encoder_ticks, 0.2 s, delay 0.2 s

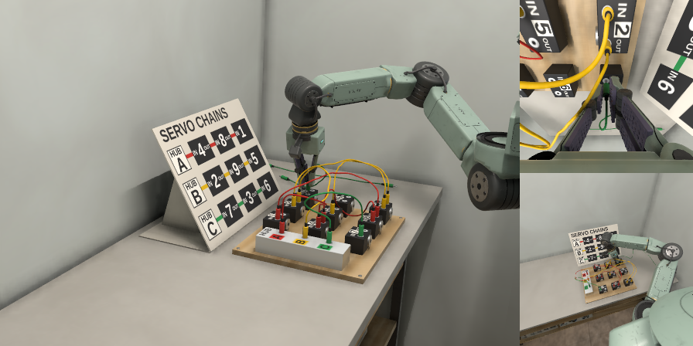R joints 51 117 -85 106 -74 101 -36, 689 -27 98, 2 -31 -95, 100 1 2, 10. Torso joints 600. Base. Camera 175 1448 604, 38 -87 -30, -91 -41 3
2633,3384,1076,3254,1208,3195,1636,10,600,0,0,2048

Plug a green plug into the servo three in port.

2631,3380,1069,3257,1202,3190,1639,5,599,0,0,2048
